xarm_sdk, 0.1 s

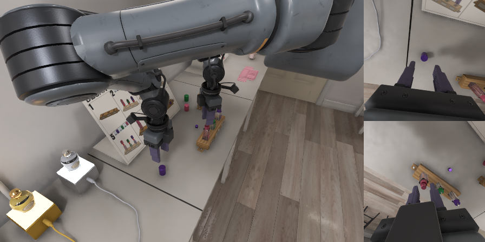R 242 24 934, 0 0 -100, 72 -70 0, 28. L 323 246 913, 0 0 -100, 1 -100 0, 46. Camera 46 624 1440, 35 -68 -64, -89 -46 0
right.set_servo_cartesian([242.3, 23.7, 933.7, -179.9, -0.3, 45.9])
right.set_gripper_position(257)
left.set_servo_cartesian([323.2, 246.5, 913.2, 179.8, 0.0, 0.3])
left.set_gripper_position(413)

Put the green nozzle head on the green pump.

right.set_servo_cartesian([249.9, 10.9, 957.9, -179.7, 0.1, 51.6])
left.set_servo_cartesian([323.1, 246.2, 913.2, 179.8, 0.0, 0.3])
